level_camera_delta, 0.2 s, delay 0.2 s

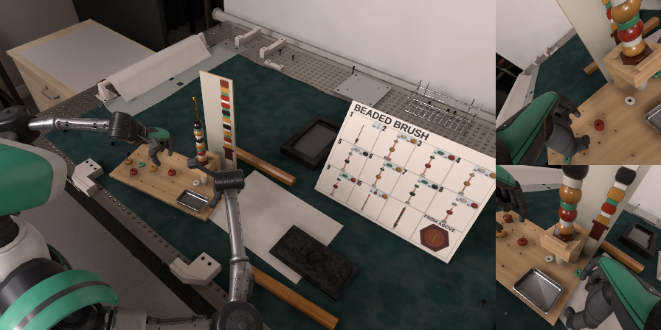R -97 851 693, -35 94 1, 32 11 94, 35, tips 16 8 119, 17 72 108, 6 43 74, -10 40 66, -21 39 59. L -271 820 827, 0 100 0, -56 0 -83, 23, tips 15 -21 124, 15 -73 125, 6 -44 75, -10 -41 66, -22 -39 60. Base. Camera 1706, 0 72 70, 100 1 0

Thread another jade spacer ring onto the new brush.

R504506522503503483485t501513488i501495499m500500500r500500500l500500500 L500500500500500500501t500500500i500500500m500501500l500501499 B500500500
